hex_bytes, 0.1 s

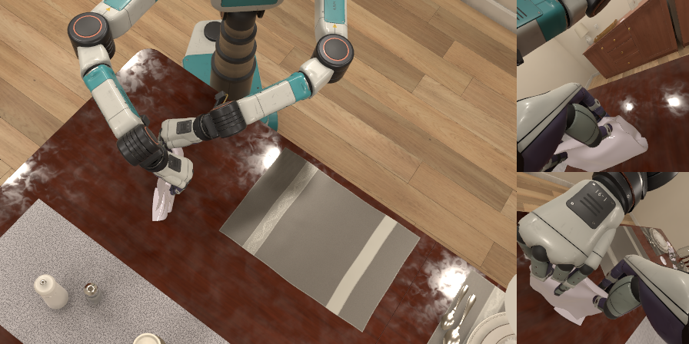R -50 1386 588, -17 98 0, 98 17 -1, 0, tips 15 36 122, 21 52 120, 4 49 124, -13 48 120, -28 50 106. L -60 1396 695, -18 98 1, 98 18 -1, 1, tips 14 -36 122, 21 -52 120, 4 -51 123, -13 -48 119, -28 -75 108. Camera 1557, 11 91 40, 99 -12 0

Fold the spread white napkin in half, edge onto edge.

7DB7DB81C80080681CFFF8008008008008008008008008008008008008008008007DC7F68088067F981DFFF800800800800800800800800800800800800800800800
